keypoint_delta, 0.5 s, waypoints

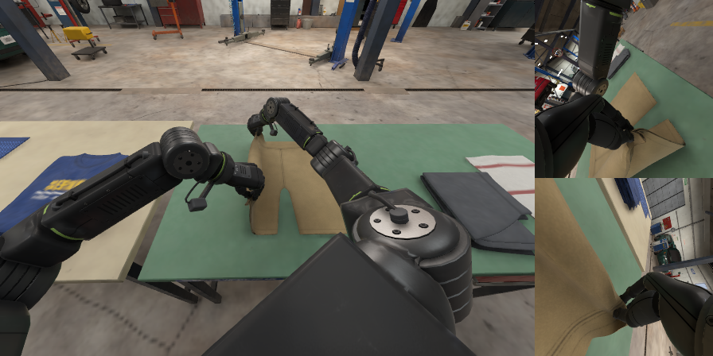R -45 477 679, 7 91 42, -99 1 15, 0, tips 14 34 104, 20 46 106, 2 39 106, -10 38 103, -23 40 92. L -34 367 259, 2 98 17, -99 5 -16, 0, tips 12 -33 105, 18 -42 106, 2 -39 106, -10 -38 103, -23 -40 92. Base. Head -37 49. Camera 1370, 1 75 66, 100 -1 0

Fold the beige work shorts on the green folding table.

R507499500497500499497500499t500517492i497487495m502493496l500500500 L507499500498500498498500498t506463476i496523487m503513492r500500500l500500500 B433409500
